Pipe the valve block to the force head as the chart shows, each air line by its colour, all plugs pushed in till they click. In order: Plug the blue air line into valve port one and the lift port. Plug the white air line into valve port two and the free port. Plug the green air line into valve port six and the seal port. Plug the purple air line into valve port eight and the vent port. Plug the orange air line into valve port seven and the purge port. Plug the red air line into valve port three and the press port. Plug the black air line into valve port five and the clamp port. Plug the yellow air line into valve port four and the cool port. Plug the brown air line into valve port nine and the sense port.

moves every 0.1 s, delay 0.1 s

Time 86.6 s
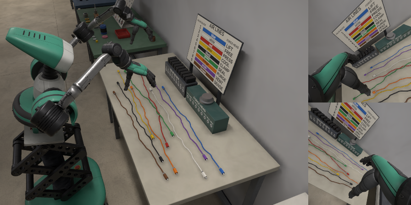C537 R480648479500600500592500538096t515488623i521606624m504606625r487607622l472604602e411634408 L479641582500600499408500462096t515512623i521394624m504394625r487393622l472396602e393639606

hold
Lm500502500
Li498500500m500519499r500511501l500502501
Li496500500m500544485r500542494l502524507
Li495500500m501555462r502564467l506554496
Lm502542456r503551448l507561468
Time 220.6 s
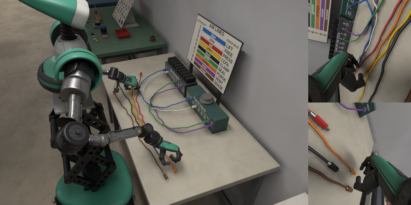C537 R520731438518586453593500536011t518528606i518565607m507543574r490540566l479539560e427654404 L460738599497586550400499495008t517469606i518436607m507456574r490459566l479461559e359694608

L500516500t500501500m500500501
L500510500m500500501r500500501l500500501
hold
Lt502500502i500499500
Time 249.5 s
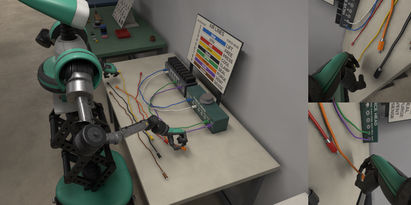C537 R533729461544576453574498567000t518536606i519555609m507545564r490543557l479541552e439662410 L420733635485587548404500471013t517473606i518435608m506457574r490460566l478461559e328655622

Lt500499500i500501500m501500500
Lt500498499i500502499
Lt500499500i500499500
R500499500 L500499500e498503495
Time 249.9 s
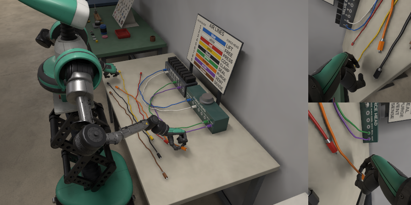C537 R533729461544576453574498567000t518536606i519555609m507545564r490543557l479541552e439662410 L420733635485587548404500471009t517470606i518436607m507457574r490460566l479461559e328655622

R500494500e493504503 L501494500e486516469
R500486500e486506506 L501486500501500499500e480525443
R499481500e482504508 L501480500e484522435
R499482499e483503510 L500481500e493516442
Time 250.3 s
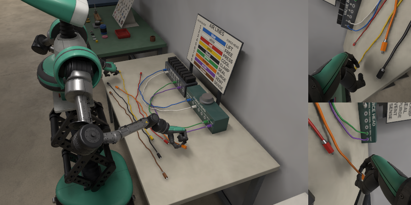C537 R533724462544576453574498567000t518536606i519555609m507545564r490543557l479541552e435663411 L420728635485586548404500471010t517471606i518435607m507457574r490460566l479461559e322662603

R499489500e485507510 L500488500e500514450
R500498501e489511508 Le502513464
Re495508504
R501500500
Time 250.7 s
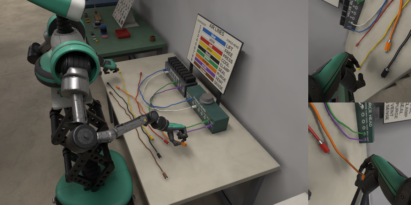C537 R533721461544576453574498567000t518536606i519555609m507545564r490543557l479541552e430666415 L420725634485586548404500471010t517471606i518435607m507457574r490460566l479461559e322667588

hold
hold
L502501496500497500500
L506503490500494500500
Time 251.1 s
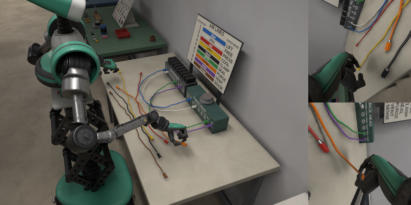C537 R533721461544576453574498567000t518536606i519555609m507545564r490543557l479541552e430666414 L420725635485586548404500470010t517471606i518435607m507457574r490460566l479461559e322667588

L510505483500490500500
L512506478500487500500
L514507474499485500500e526526472
L514507473499484500500e526523485
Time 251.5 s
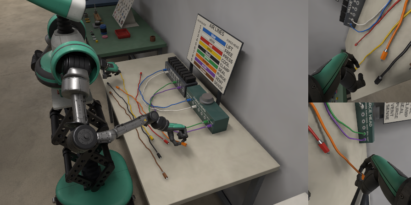C537 R533721461544576453574498567000t518536606i519555609m507545564r490543557l479541552e430666414 L425728625477587544412500453010t517471606i518435607m507457574r490460566l479461559e331678577

L515508473500484500500e526521497
L514508473500484500500e527520503
L513507475499485500500e527517503
L512506478499487501500e526514501
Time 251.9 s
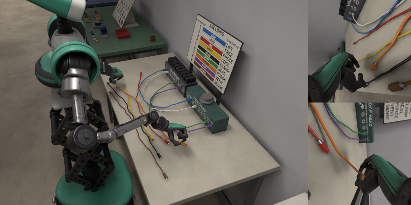C537 R533721462544576453574498567000t518536606i519555609m507545564r490543557l479541552e430666414 L430732614468587538425500434010t517471606i518435607m507457574r490460566l479461559e342686577

L509505483500490501500e521511500
L506503489500493500500e514507501
L503502494e506504501
hold
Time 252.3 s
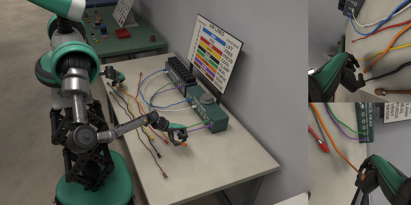C537 R533721461544576453574498567000t518536606i519555609m507545564r490543557l479541552e430666415 L433733609463587534432501426010t517471606i518435607m507457574r490460566l479461559e348689577

hold
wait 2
L499502502502501503500t500503500i500498500e502501506
L498505505504501505500
L497509508507502507500e506502511
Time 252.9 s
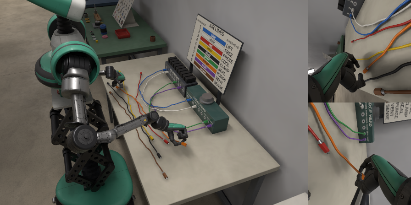C537 R533721461544576453574498567000t518536606i519555609m507545564r490543557l479541552e430666414 L433734609462585536432500427012t517472606i518434607m507457574r490460566l479461559e349690579

L496511508508503509500
L497512508508503508500
L499512506506502506500
L502510506
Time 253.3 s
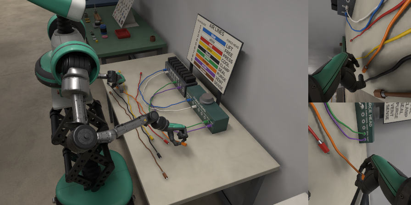C537 R533721462544576453574498567000t518536606i519555609m507545564r490543557l479541552e430666414 L431738613454576546429500429013t517473606i518433607m507457574r490460566l479461559e352691582

L505508506
L506507504500500500500
L507505500
L509502495e509503502
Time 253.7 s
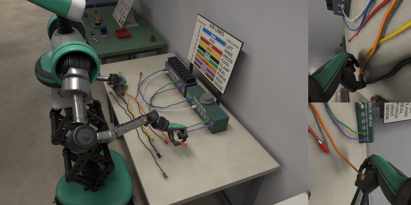C537 R533721462544576453574498567000t518536606i519555609m507545564r490543557l479541552e430666414 L433741615453574547429500430014t517473606i518433607m507457574r490460566l479461559e355692582

L509501491e510503504
L509501491
L507503493
Li499500501
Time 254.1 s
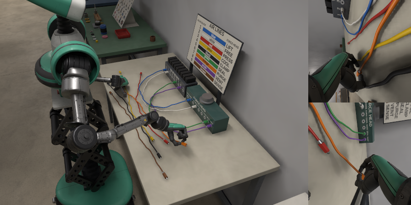C537 R533721462544576453574498567000t518536606i519555609m507545564r490543557l479541552e430666415 L436742612453574548429500430014t517473606i517433607m507457574r490460566l479461559e359693582

L501502497
L500502499t501500501
hold
hold
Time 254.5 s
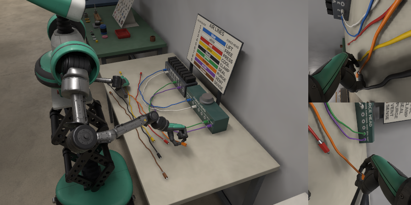C537 R533721461544576453574498567000t518536606i519555609m507545564r490543557l479541552e430666415 L437742611453574548429500429014t517473606i517433608m507457574r490460566l479461559e359693582

L499500498500504501500t500501500i499499500
L497499497500507501500t500497500i500503500
L497499497500506500500t501495500i501505500
L499500499
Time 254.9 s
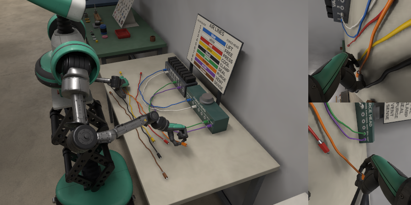C537 R533721462544576453574498567000t518536606i519555609m507545564r490543557l479541552e430666414 L437742610456574550425500434011t517471606i517435608m507457574r490460566l479461559e356692583

Li501505500
Li501505500
Lt500499500i501505500
Lt499498500i500505500
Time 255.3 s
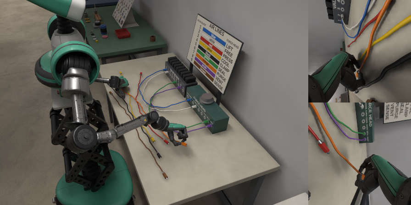C537 R533721461544576453574498567000t518536606i519555609m507545564r490543557l479541552e430666414 L437742610457574551424500435005t518468606i519441608m507457574r490460566l479461559e356692583

Lt499497500i500505500
Lt500496500i500505500
Lt500496500i500505500
Lt500500499i500502499
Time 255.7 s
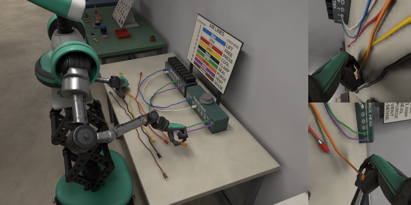C537 R533721461544576453574498567000t518536606i519555609m507545564r490543557l479541552e430666414 L437742610457574551424500435000t517466607i519445609m507457574r490460566l479461559e356692583

L500499500t501496497i501505497m500500498r500500498l500500499
R501500504500498500500 L503491500t501492496i502509495m500500497r500500497l500500497
R501500508500496501500 L508481499500501500500i502508496m500500497
R502500512500494501500 L517478497500507500500t501495498i501505497m500500497r500500497l501500497
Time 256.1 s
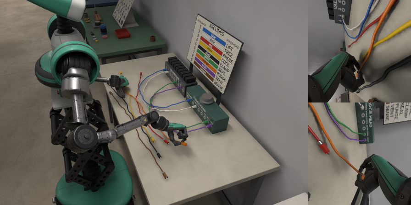C537 R533721463545576454573499569000t518536606i519555609m507545564r490543557l479541552e431665414 L438738610457575551424500435000t517466607i519445609m507457571r490460563l479461557e357693583

R503501516501492500500 L524482496499512500500i500505497m500500497r500500497
R504502520501490500500 L527488497499516500500m500500497l500500498
R505501523501489500500 L527494497499518500500t500495498m500500497r500500497l500500498
R505501524501488501500 L527497497499519500500m500500497r500499498l500499498
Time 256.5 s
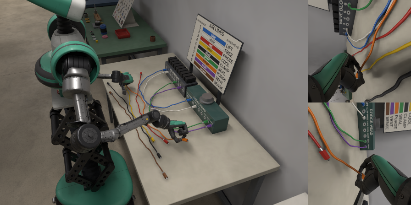C537 R535722471551577461563498578000t518536606i519555609m507545564r490543557l479541552e435665415 L450733609468575558412499452000t518466607i519445609m507457568r490460560l479461554e360693587

R505501524501488501500 L527498497499519500500
R505502524501488500500t501505498i501495497 L527497496498519500500t500494497i501506497m500499498r500499498l500499499
R505502525502487500500t501506498i501494497 L527497496498519500500t501493497i502507496m500499498l500499499e508497520
R504502525502487501500t501505498i501495497l500500499 L527497497499519500500t501492496i502508495r499499498l500499498
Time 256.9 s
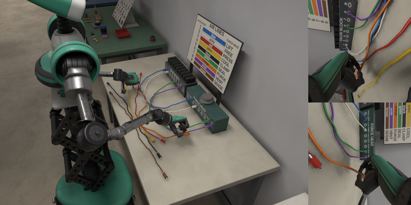C537 R537723482556577471548498588000t518536606i519555608m507545564r490543557l479541552e441664417 L462732608484576563402497478000t517466607i519445609m507456565r490459558l479459553e364692594

R505501524501488501500t500506498i501494497m500500499r500500499 L527497497499519500500t501491496i502509495m500499498
R505501524501488501500t500507497i501493496 L527497496498519500500t501490495i501509494
R504501525501488501500t501507496i502492495 L527497497498519500500r500499499
R504502525502488501500t501508496i502491495 L527498497499519500500
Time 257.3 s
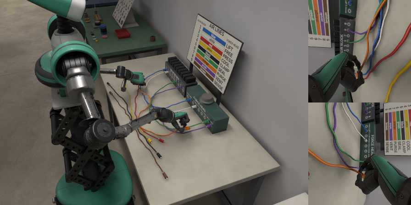C537 R539723493560578482532498595000t517536606i519555609m507545563r490543556l478541551e448663419 L474731606501577564400496505000t518465606i521446608m507455563r490458557l478459551e369691602

R504502525502487501500 L527498497499520500500r500498499
R505501524501487501500t501508496 L527498497499520501500
R505501524501488501500 L527497496498519501500
R505502525501488501500 L527497496498519501500
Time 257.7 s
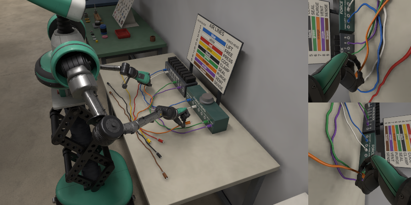C537 R541724504561579494515497599000t517536606i520555609m507545563r490543556l478541551e456662423 L486730605517578560406495533000t518465606i521446608m507455563r490457556l478459551e376688610

R504502525501488501500 L527497497499519500500
R504501524501487501500 L527498497499519500500
R504501524501487501500 L527498497499519501500
R505501524501488501500 L527498497499519501500
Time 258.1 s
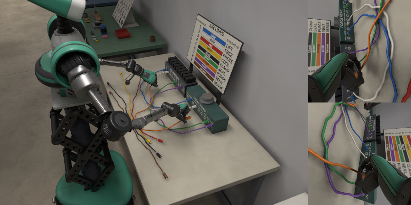C537 R543725514560580505497496600000t517536606i520555609m507545563r490543556l478541551e463661428 L499729603531579553418494557000t518465606i521446608m507455563r490457556l478459551e385684618

R505502525501488501500 L527497497499519501500
R505502525501488502500t501507497i501492495 L527498496499519501500
R505502523501488502500t501506497i501493496 L527498497500519501500
R505504521500488502500i500494497 L526500498500519502500
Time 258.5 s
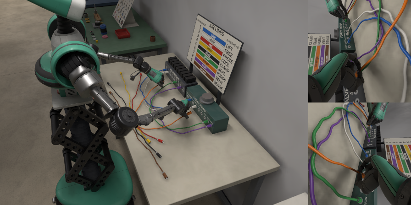C537 R545726525557581516480495598000t518536606i520555609m507545563r490543556l478541551e468663437 L511729602543580542437493577000t517465606i521446608m507455563r490457556l478459551e396677624

R506506518500489503500i501493496 L525501498499519503500
R506507514500491504500i500494496 L523505498498518503500
R506508510499494504500t500504498i500495497 L520509499498515504500
R505507507499496503500i500495497m500500501l500500501 L514509499498512504500
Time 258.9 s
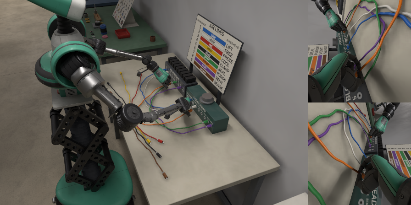C537 R547729531551583522468494595000t517536606i519555609m507545563r490543556l478541551e471666445 L520730601548582531456493589000t517465606i521446608m507455563r490457556l478459551e406672625

R504505505499497502500r500500501 L509506499498508503500
L504504499
L501501499t501494497i499506496
L499500499500501500500t500496499i498504498
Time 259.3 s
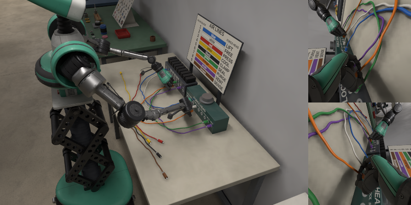C537 R549731533548585523465495594000t517536606i519555609m507545564r490543557l478541552e473667451 L523733600548584524465493593000t517465606i521446608m507455563r490457556l478459551e414670622

Lm500500501r500501501
Lt501496498l500500501
Lt501495498i501505497
hold
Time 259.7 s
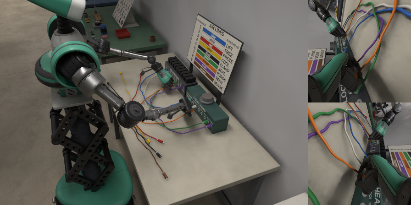C537 R549731533548585522465495594000t517536606i519555609m507545564r490543557l478541552e473667451 L523733600548584524465493594000t517465607i519446609m507455564r490458557l478459552e414670622

hold
R503501501 L505499502500500501500
R506503503500499501500 L510500504
R509504504 L513499504499500502500
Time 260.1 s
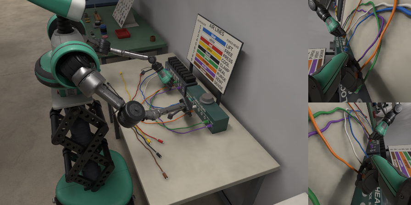C537 R550731533548585523465495593000t517536606i519555609m507545564r490543557l478541552e474667453 L525733601548585524466493594000t517465607i519446609m507455564r490458557l478459552e416670620

R510504504500500501500 L512500504
R510503504 L510499503
R509501504 L508499503
R508500504499500500500t501505498m500500501 L508499504
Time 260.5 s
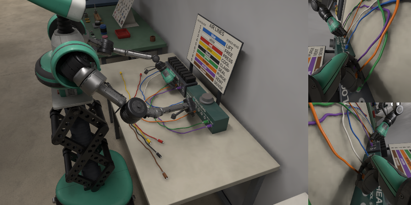C537 R554733535547585523465494593000t517536606i519555609m507545564r490543557l478541552e476667459 L529733602546586523466493594000t517465607i519446609m507455564r490458557l478459552e421668617

R507500504 L507500504
R507498503 L506499504i501506497m500501501
R506497502t501506497i501494496m500500499r499500499 Lt500494497
R505497501t501507497i502493496l501500499 Lt501493497i502507496m500500499
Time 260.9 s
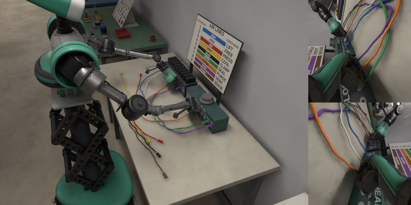C537 R556732536547585522464495593000t518536606i519555609m507545564r490543557l478541552e477666462 L530733603546586523466493594000t518465606i519446609m507456564r490458557l478459552e423668616

R506496501t501508497 Lt501492496i502508495r500499499l500500499
R506496501500501500500t500509496i501491495 Lt501491496i502509495
Rt500509496i501491495 Li501510495
Lt500491496
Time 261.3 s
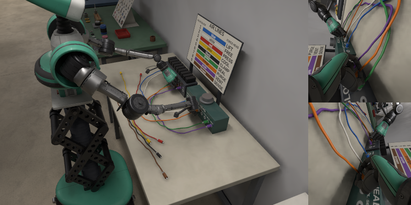C537 R557731536547586522465495593000t518536606i519555609m507545563r490543556l478541551e478666463 L530733603546586523466493594000t519465606i522446608m507455563r490457556l478459551e423668616

hold
Li497508495
R502499501
hold
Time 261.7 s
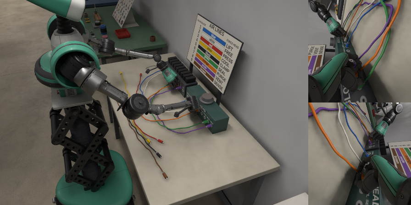C537 R557731536547586522465495594000t519536606i521555609m507545563r490543556l478541551e478665463 L530733603546586523466493594000t518465606i521446609m507455563r490457556l478459551e423668616

R502499501
hold
R504498501501500499500 L504499502501500499500
R506498502501500498500 L506498503501500498500
